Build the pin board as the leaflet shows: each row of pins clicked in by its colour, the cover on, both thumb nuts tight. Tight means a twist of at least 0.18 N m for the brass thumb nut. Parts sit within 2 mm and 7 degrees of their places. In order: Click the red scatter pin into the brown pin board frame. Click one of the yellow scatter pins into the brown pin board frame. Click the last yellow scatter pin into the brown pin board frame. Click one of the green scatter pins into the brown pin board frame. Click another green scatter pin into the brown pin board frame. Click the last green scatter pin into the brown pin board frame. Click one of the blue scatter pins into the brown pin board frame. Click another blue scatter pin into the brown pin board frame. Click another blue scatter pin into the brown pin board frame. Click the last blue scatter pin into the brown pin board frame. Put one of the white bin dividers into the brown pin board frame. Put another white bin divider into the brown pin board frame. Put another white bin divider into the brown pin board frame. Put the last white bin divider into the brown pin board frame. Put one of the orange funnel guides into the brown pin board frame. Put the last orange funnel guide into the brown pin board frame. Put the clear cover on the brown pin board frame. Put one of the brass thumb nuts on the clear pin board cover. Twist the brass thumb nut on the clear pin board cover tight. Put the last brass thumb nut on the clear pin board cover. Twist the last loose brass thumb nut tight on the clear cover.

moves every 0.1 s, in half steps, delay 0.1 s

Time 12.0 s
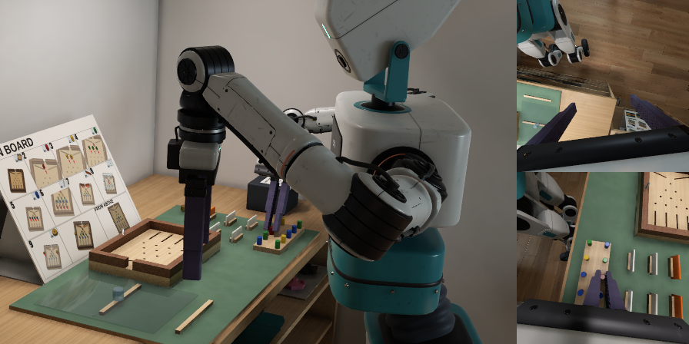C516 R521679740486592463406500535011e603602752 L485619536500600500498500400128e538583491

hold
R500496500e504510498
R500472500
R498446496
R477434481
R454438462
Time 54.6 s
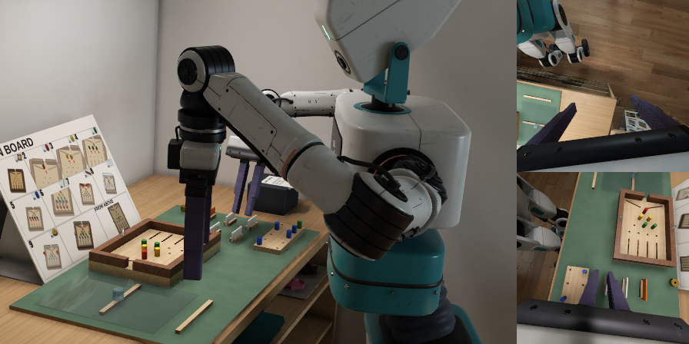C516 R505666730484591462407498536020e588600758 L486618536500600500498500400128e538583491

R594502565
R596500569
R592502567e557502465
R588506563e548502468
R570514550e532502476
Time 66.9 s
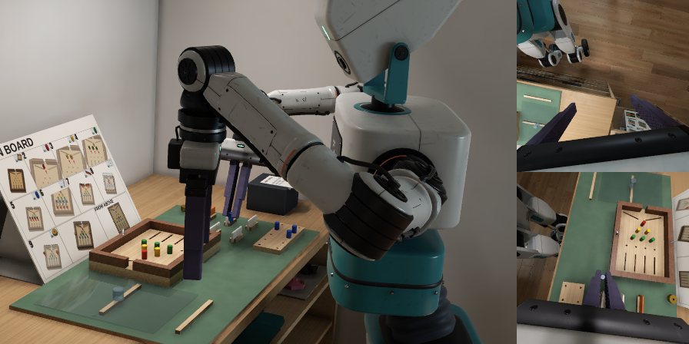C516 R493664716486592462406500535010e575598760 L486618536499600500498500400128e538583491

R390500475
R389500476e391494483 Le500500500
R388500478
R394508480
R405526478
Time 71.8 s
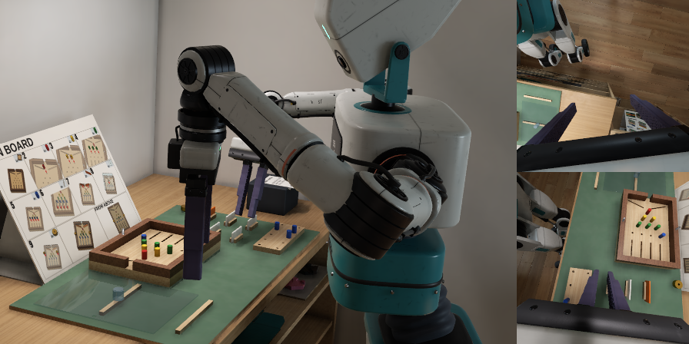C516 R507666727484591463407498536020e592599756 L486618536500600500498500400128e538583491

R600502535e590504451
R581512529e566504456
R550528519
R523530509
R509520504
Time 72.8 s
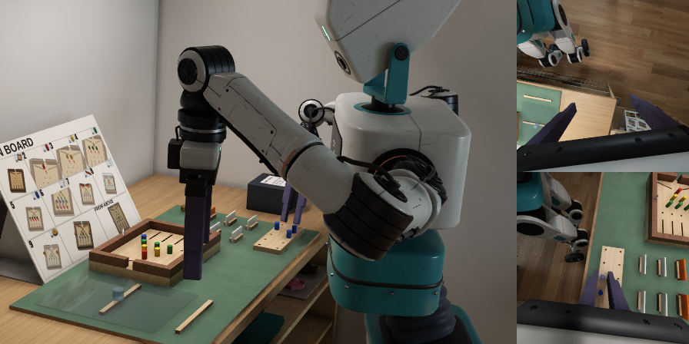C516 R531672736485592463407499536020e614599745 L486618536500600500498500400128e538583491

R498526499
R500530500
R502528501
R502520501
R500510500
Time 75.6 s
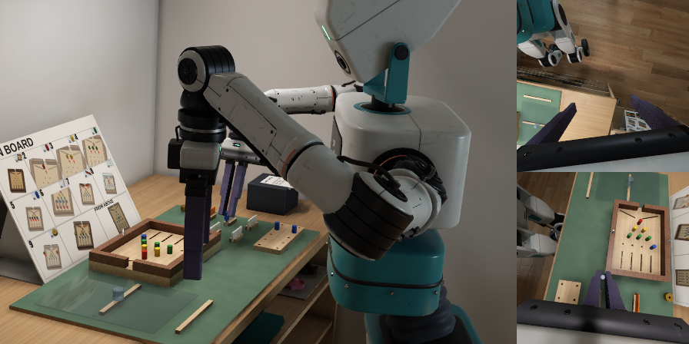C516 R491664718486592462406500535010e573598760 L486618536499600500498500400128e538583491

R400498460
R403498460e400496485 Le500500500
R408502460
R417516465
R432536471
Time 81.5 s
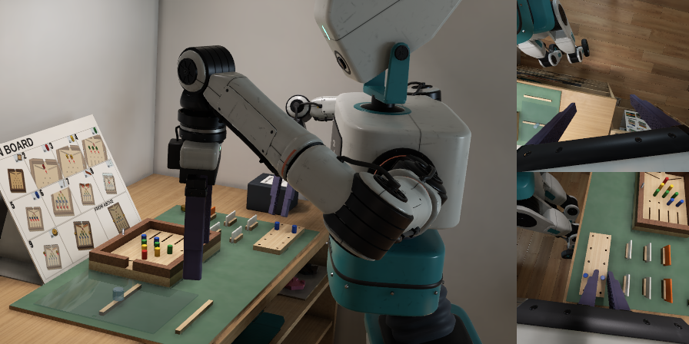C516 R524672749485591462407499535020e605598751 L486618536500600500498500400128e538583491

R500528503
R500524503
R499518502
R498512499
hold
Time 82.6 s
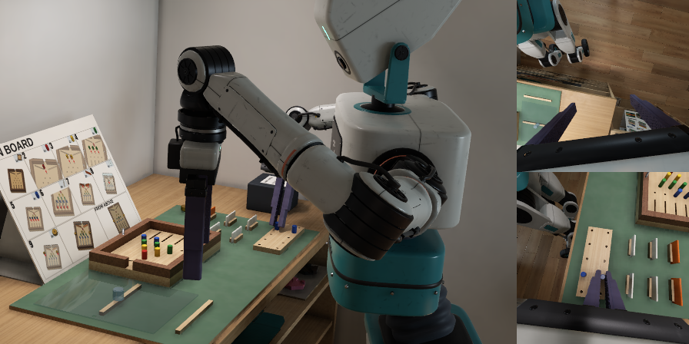C516 R524679749485591462407499536010e604598752 L486618536500600500498500400128e538583491

hold
R500494500
R500472500e505504496
R497446498e507502497
R476434482e494500505
R453436463
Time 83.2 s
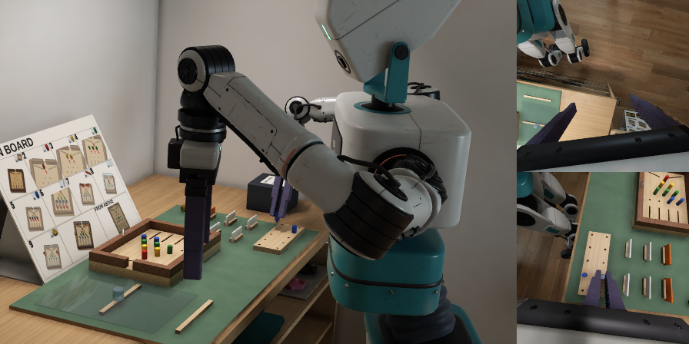C516 R524671749485592463407499536010e605598751 L486618536500600500498500400128e538583491

R431460445
R419488434
R414502428
R413504430
R413502430
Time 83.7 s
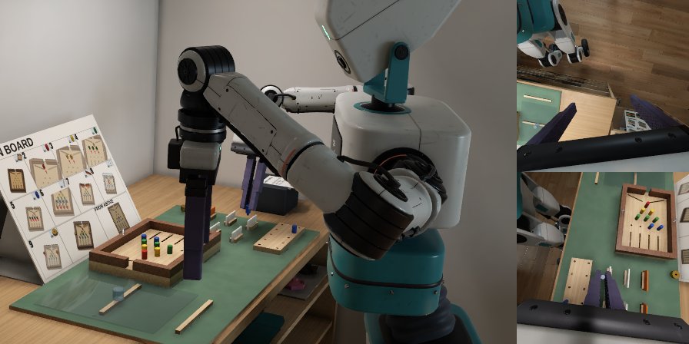C516 R503665732486592463406500535010e590598757 L486618536500600500498500400128e538583491

R412500431
R413496432
R413496432
R410498433
R412504434
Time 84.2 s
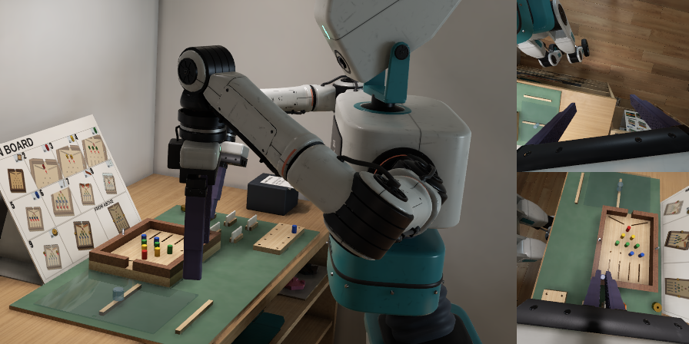C516 R479664713486592463406500535010e563599761 L486618536499600500498500400128e538583491

R419516439e407502482
R431528448e421500480
R461538469
R487544491
R500532503
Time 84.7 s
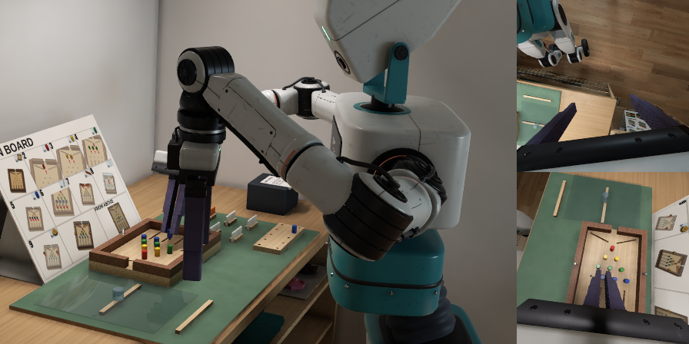C516 R463671700486592463406500535010e540600756 L485619536500600500498500400128e538583491

R503514502
R500504500
hold
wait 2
R502502501
R500506503
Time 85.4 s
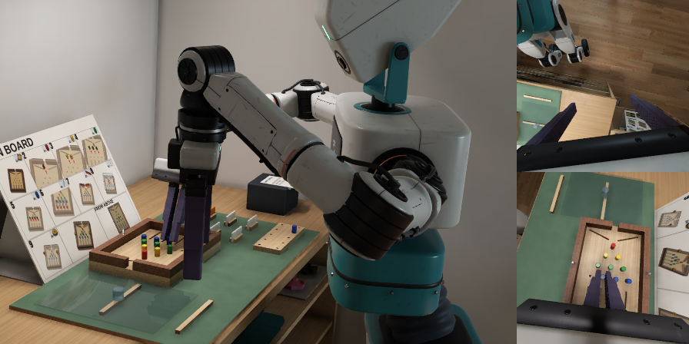C516 R463674700485591462407499536010e540601756 L486618536500600500498500400128e538583491

R500510503
R502512501
R502516501
R502522501
R502520501
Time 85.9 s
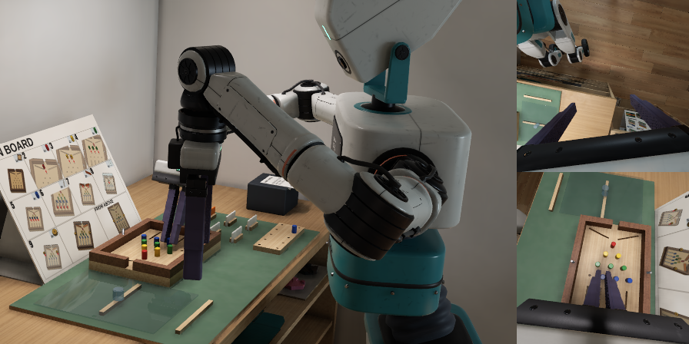C516 R463676700484591462407499536010e540602756 L486618536499600500498500400128e538583491

R502512501
R502506501
R502500501
R500498500
hold
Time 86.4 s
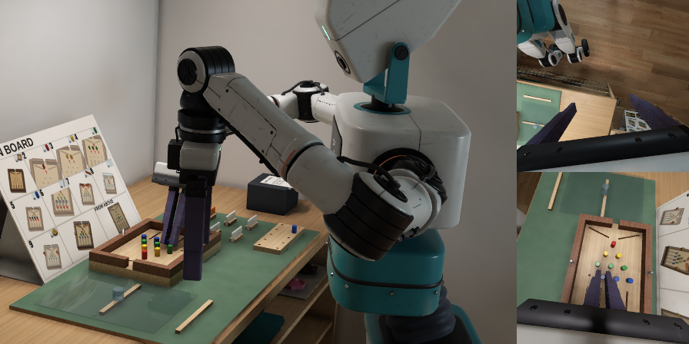C516 R463677700485591462407499536010e540602756 L485619536500600500498500400128e538583491

hold
hold
R502496501
hold
hold
R500496500500500500514
R500496500500500500510
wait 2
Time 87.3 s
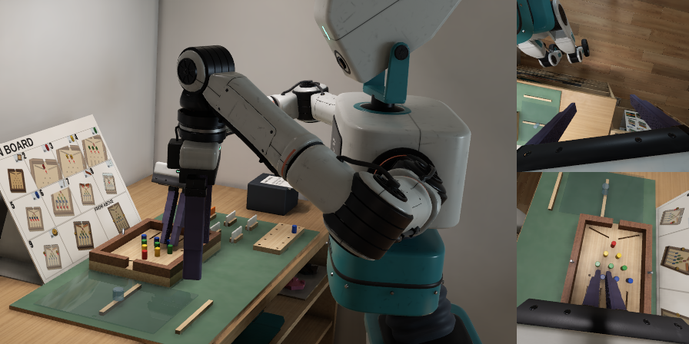C516 R463676700485591462407499536023e540602756 L485618536500600500498500400128e538583491

R502496501
R502474501
R509452504
R539454521
R571470542
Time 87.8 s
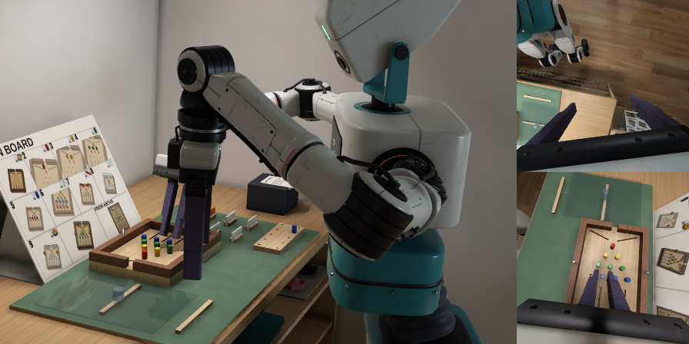C516 R464671701485591462407499535020e542600756 L485618536500600500498500400128e538583491

R592486554
R595496556
R594500558
R594498558500500497500
R591500558e600496491
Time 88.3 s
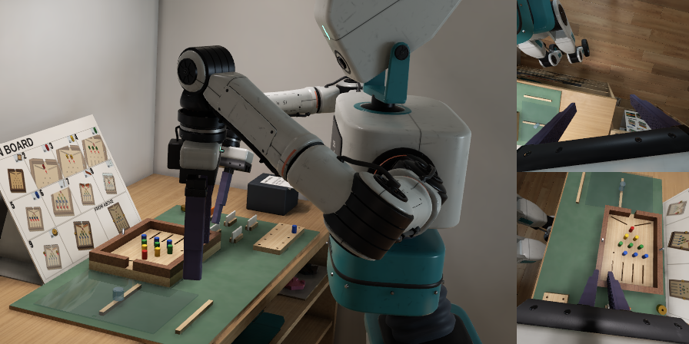C516 R486666715484591462407498536020e569598761 L486618536500600500498500400128e538583491

R589502557e596500483
R589504557e594500476
R592504557e591500470
R596502555
R596502555
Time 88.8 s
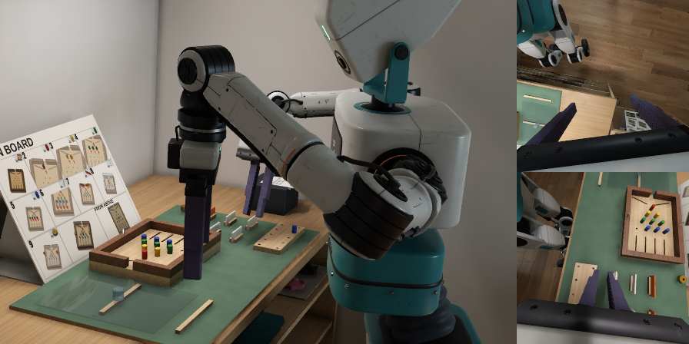C516 R511667731484591462407499536020e597598755 L486618536500600500498500400128e538583491

R592504554
R581510551e553500464
R556522535e531506478
R528532520
R510524510
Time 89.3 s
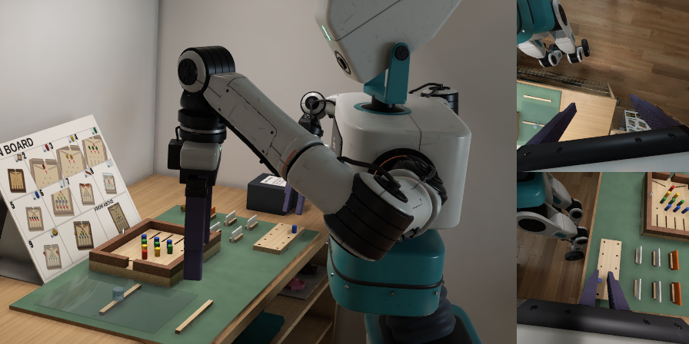C516 R534669744484591462407499536020e614598745 L486618536500600500498500400128e538583491

R503512502
hold
hold
hold
R500512500
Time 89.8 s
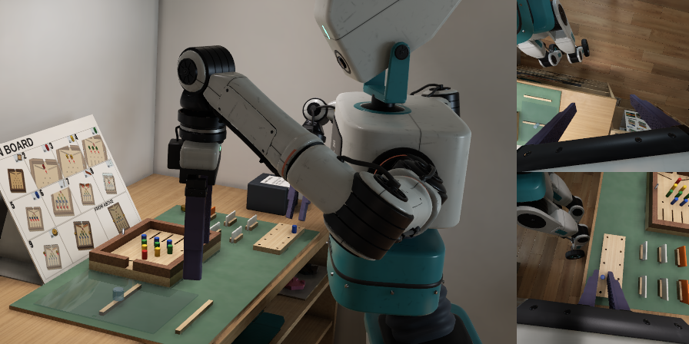C516 R535673745485591462407499536020e615598744 L486618536500600500498500400128e538583491

R500524500
R499528502
R500524503
R500516500
R500508500
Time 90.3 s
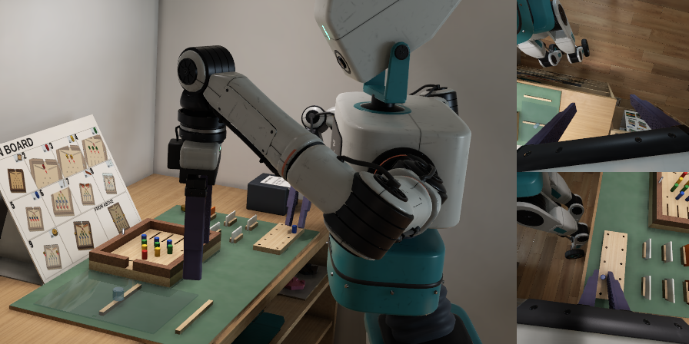C516 R535678745485591462407500536020e614598745 L486618536500600500498500400128e538583491

R500504500
hold
hold
R498500499500500500480
hold
R500500500
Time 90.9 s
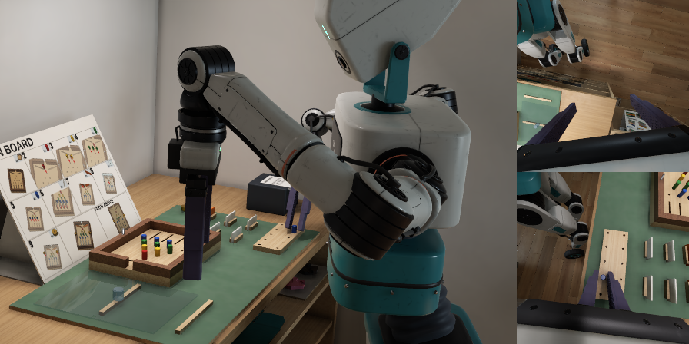C516 R535679745485591462407500536020e613598745 L486618536500600500498500400128e538583491

hold
hold
hold
R500494500
R500470500
R494444498e506498495
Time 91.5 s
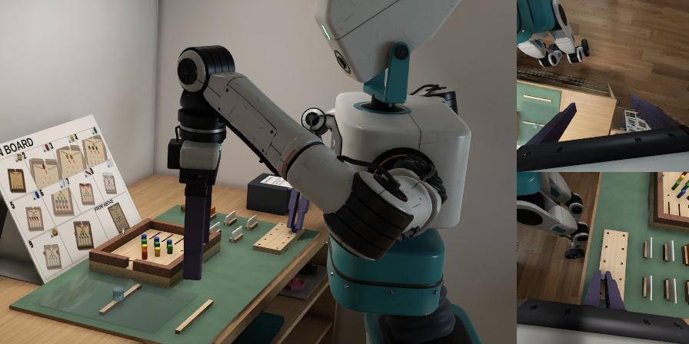C516 R535678745485591462407499536010e613598745 L486618536500600500498500400128e538583491

R473432483e491500506 Le500500500
R448436462e468498521
R428462446e451500534
R418488436
R412500431
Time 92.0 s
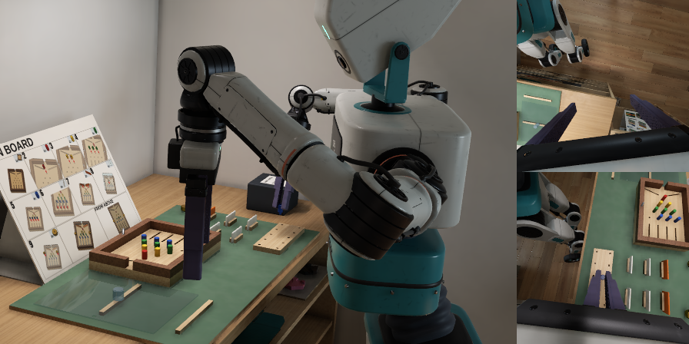C516 R522664736486592463407500536010e608597749 L486618536499600500498500400128e538583491

R409502432
R408500433
R409500434
R409500434
R406500432
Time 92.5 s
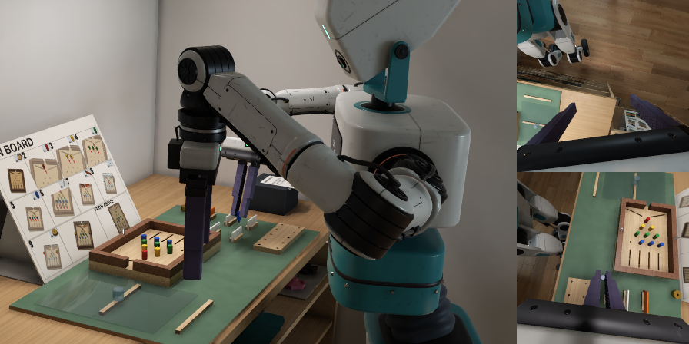C516 R498664717486592462407500536010e583597759 L486618536500600500498500400128e538583491

R405498434
R408502436
R417514440
R429530448
R457540471
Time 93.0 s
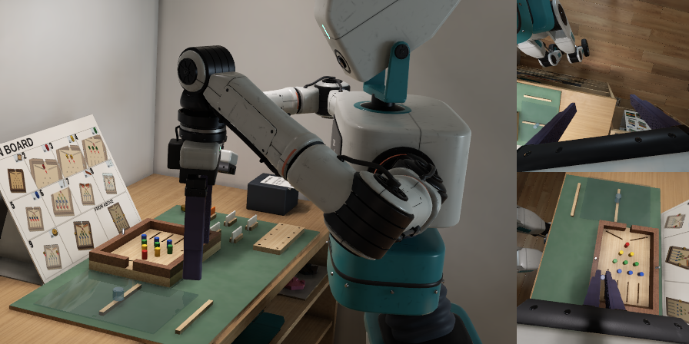C516 R474666700486592462407500535010e552599759 L486618536499600500498500400128e538583491

R485544494
R500532503
R503514502
R502504501
hold
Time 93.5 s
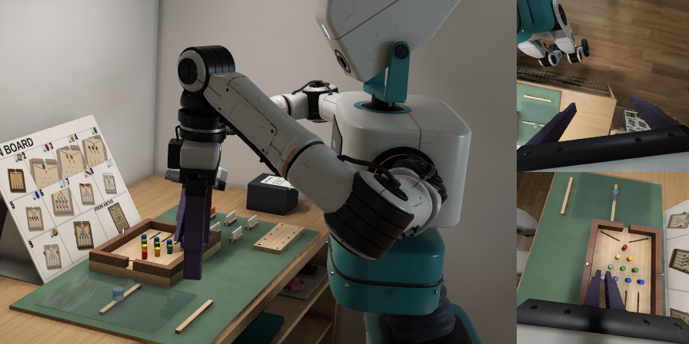C516 R470674697485591462407499536010e546602757 L486618536500600500498500400128e539583491

R499500502
hold
hold
R498502499
R498506499
R500510500
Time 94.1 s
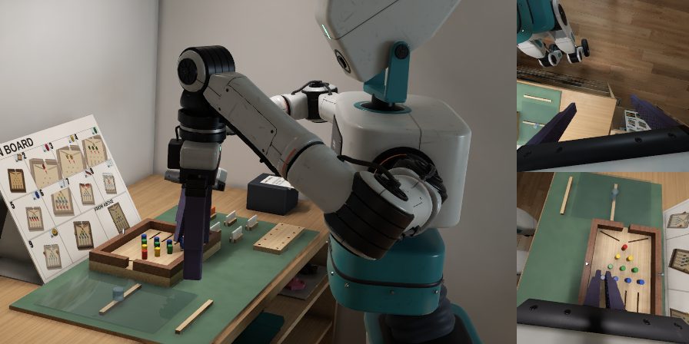C516 R470674697485591462407499536010e545602757 L486618536500600500498500400128e538583491

R500512500
R499516502
R500520503
R500518503
hold
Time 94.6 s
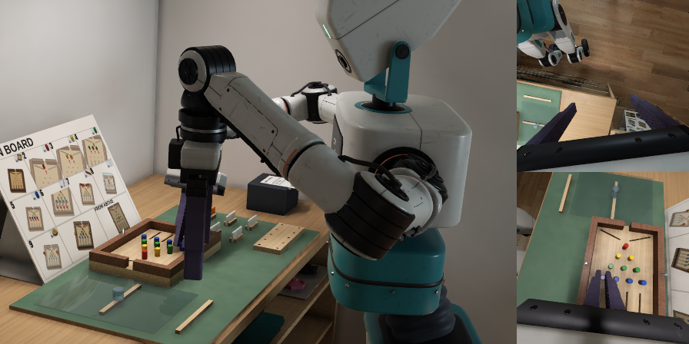C516 R470677697485591462407499536010e545603757 L486618536499600500498500400128e539583491

R500504500
R500498500
R500496500
hold
hold
R500496500500500500514
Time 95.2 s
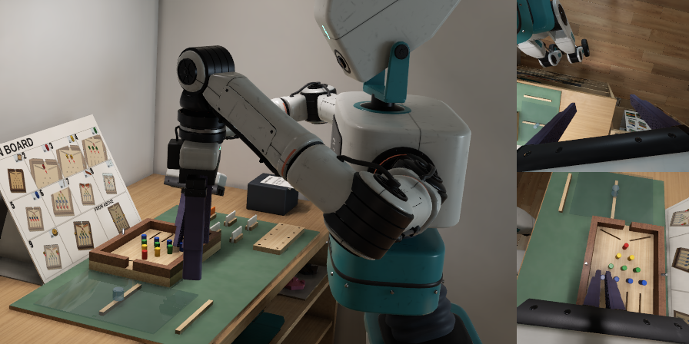C516 R470677697485591462407500536010e545603757 L485618536500600500498500400128e538583491

R500496500500500500510
hold
hold
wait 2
R500488500
R500464503503500500500e499484502
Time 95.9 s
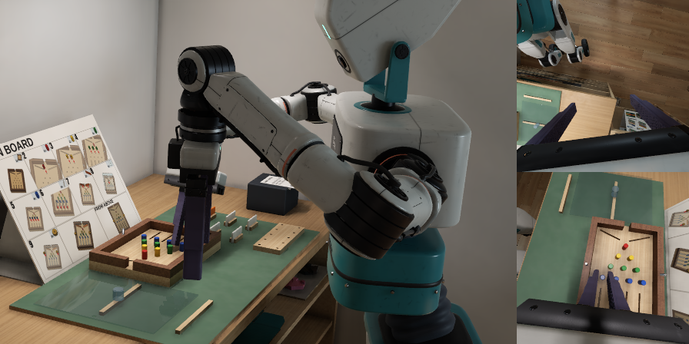C516 R470676697485591462407499536020e545603757 L486618536500600500498500400128e538583491

R508452520504500498497
R520460554504500498507
R532476582507500497500
R538490594508498496500
R540500598508498496500
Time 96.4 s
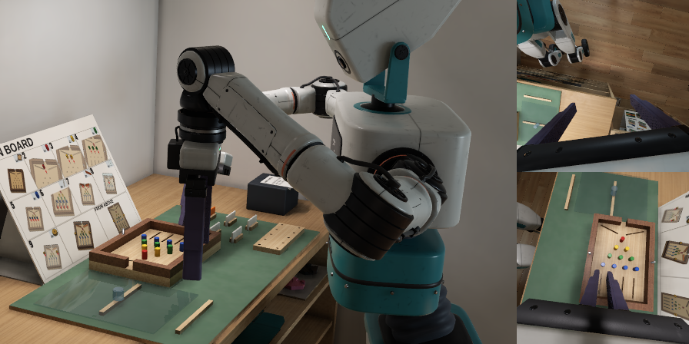C516 R474667708486593466407499536017e552599759 L486618536500600500498500400128e538583491

R539502603508500496500
R539504600508500496500
R536510593508498496500
R527520572507500497500
R515530541
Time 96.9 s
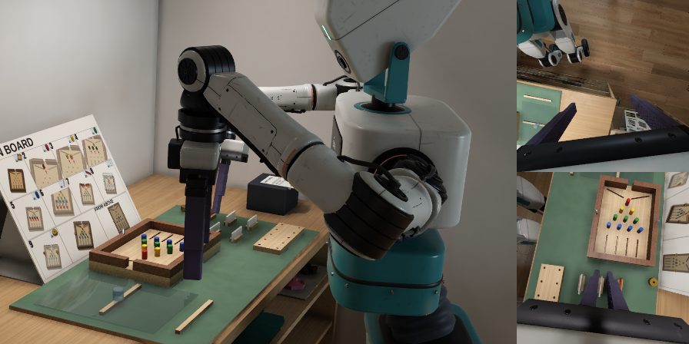C516 R484667735489595472406500535017e566598761 L486618536500600500498500400128e538583491

R507530517503500500500
R503520507
R502508501
hold
hold
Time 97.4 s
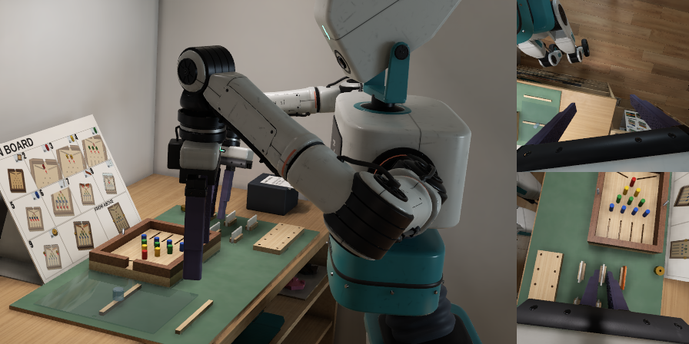C516 R487673740490596474406499535017e568598761 L486618536500600500498500400128e538583491

hold
R499512502
R498526503
R499530502
R503528500
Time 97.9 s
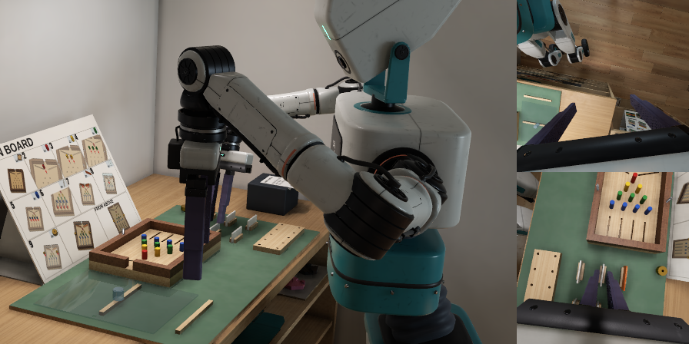C516 R486677741490596474406499535017e567599761 L486618536500600500498500400128e538583491

R501518498
R500510500
hold
R500502500
R500500500500500500483
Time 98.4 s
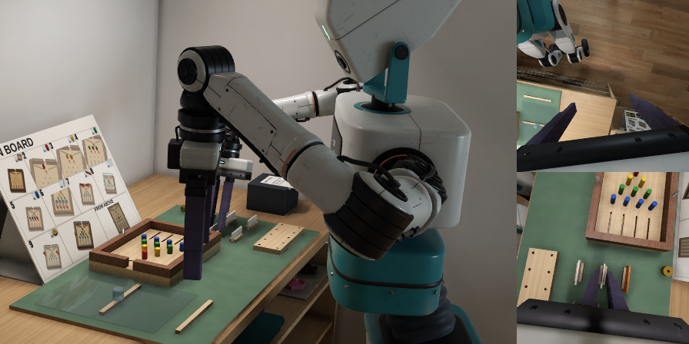C516 R487680741490596474406499535017e567599761 L486618536500600500498500400128e538583491

hold
hold
hold
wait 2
R498496499
R497472500
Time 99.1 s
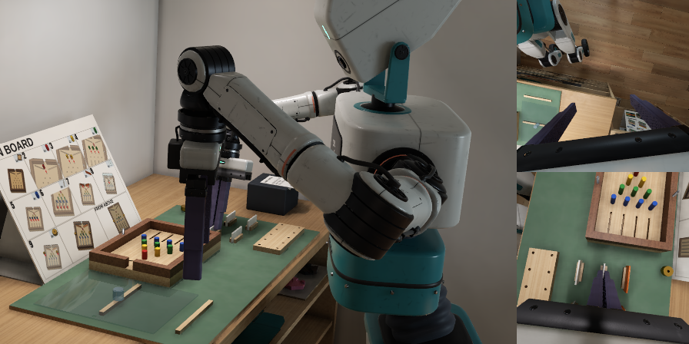C516 R487680741490596474406499535003e567599761 L486618536500600500498500400128e538583491

R494446498
R481428489
R462426475
R436454459
R417486447
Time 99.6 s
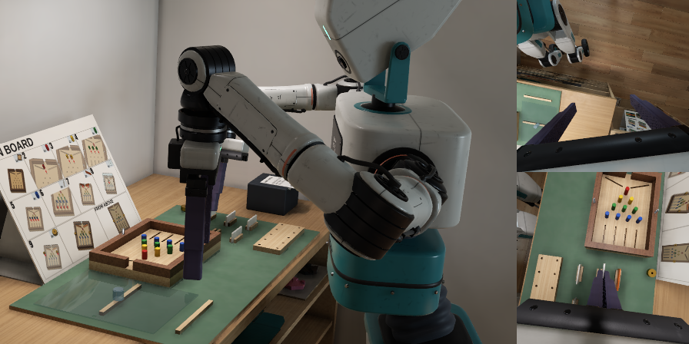C516 R482666738489596474406499535003e564598761 L486618536499600500498500400128e538583491

R406500442500502500500e401498483 Le500500500
R406504442
R413514447
R428530456
R459542475
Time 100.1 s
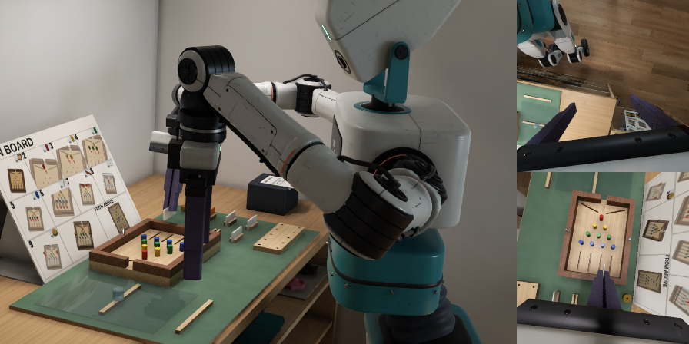C516 R458665723491596474407500536003e538599755 L486618536499600500498500400128e538583491

R486544492
R499532502
R500514503
R502506501
hold
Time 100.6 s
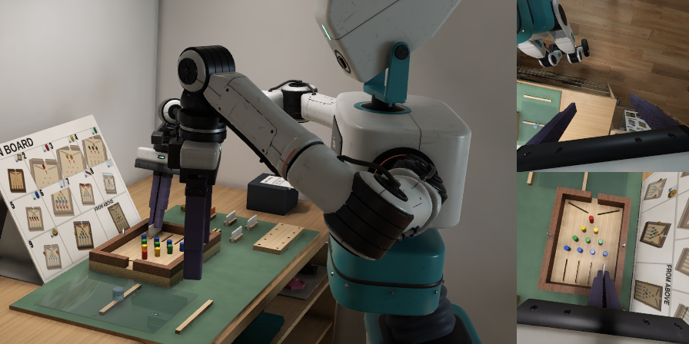C516 R453674720490596474407500536003e533602752 L486618536500600500498500400128e538583491

hold
hold
R502500501
R502502501
R502506501
R502510501
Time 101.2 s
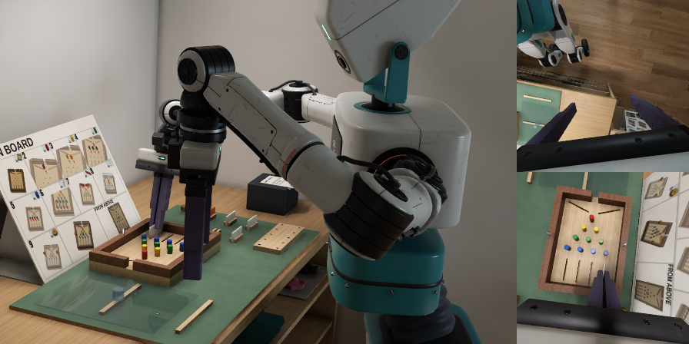C516 R453675720490596474407500536003e533602753 L486618536500600500498500400128e538583491

R500512500
R500512500
R500508500
hold
hold
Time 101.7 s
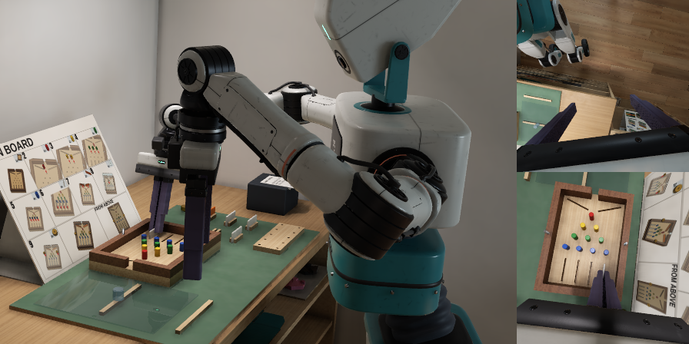C516 R453677720490596474407499536003e533603752 L486618536500600500498500400128e538583491

hold
R500502500500500500514
R500502500500500500512
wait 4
R500494500
R502472501
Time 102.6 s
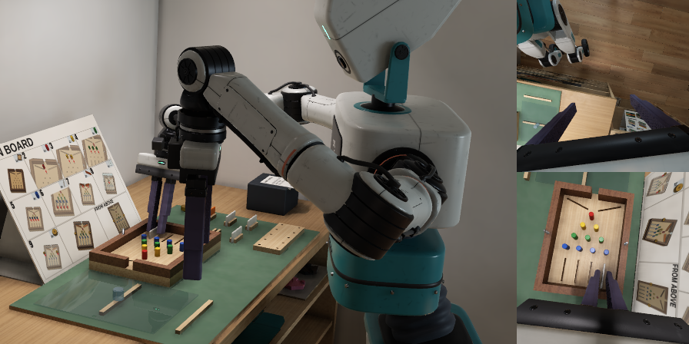C516 R453677720490596474407500536015e533603752 L486618536500600500498500400128e538583491

R509448501
R543448512500500500505
R578464525
R600482533
R605494532498498499497
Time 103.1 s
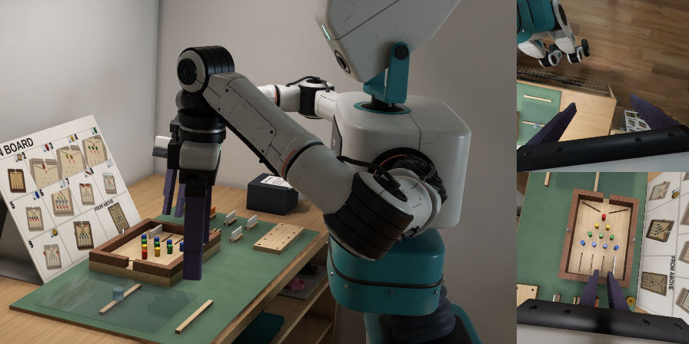C516 R465667723489596475407499536020e542600757 L486618536500600500498500400128e538583491

R607500533
R606502535
R606506535
R598510532e598498494
R566526521e564502494
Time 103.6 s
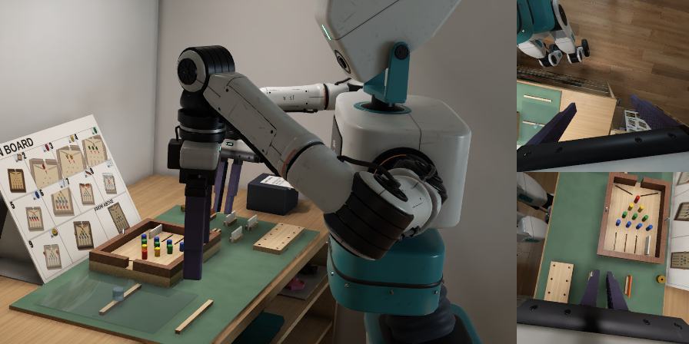C516 R493667733489596474406499535017e572597760 L486618536500600500498500400128e538583491

R533538509e524500498
R509530504e504498501
R503514502
R500504500
hold
